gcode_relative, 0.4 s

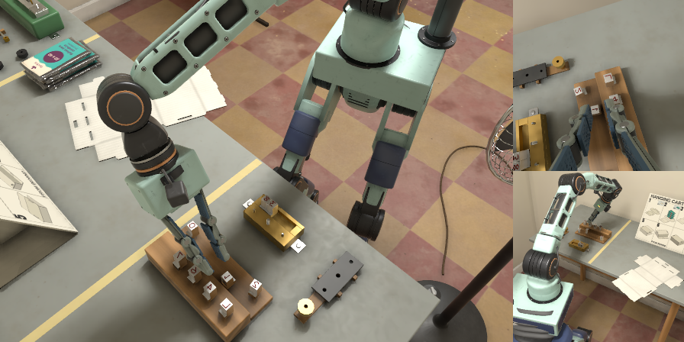R 665 -51 913, 15 47 -87, 95 -32 -1, 22. Base. Camera 918 164 1557, -54 -28 -79, -46 89 0

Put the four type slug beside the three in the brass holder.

G91 G1 X23.2 Y0.0 Z-4.9 A0.1 B0.2 C-0.1 S22.0
